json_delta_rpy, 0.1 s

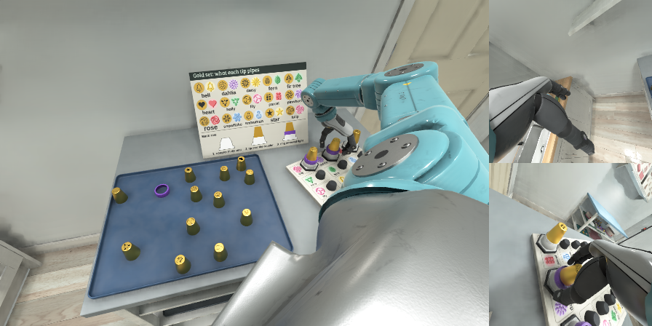R 213 -718 881, 0 0 -100, -96 -29 0, 60, tips 15 9 124, 21 84 126, 4 84 126. L 520 226 1426, 0 0 -100, -100 0 0, 96, tips 15 12 123, 21 -106 124, 4 -106 125. Base. Head -52 46. Camera 104 -63 1405, 43 -55 -72, -79 -62 0

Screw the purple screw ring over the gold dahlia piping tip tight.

{"right": {"position": {"x": 0.6, "y": -0.7, "z": 0.0}, "rotation": {"roll": 0.0, "pitch": 0.0, "yaw": 6.0}, "grip": 0.62}}
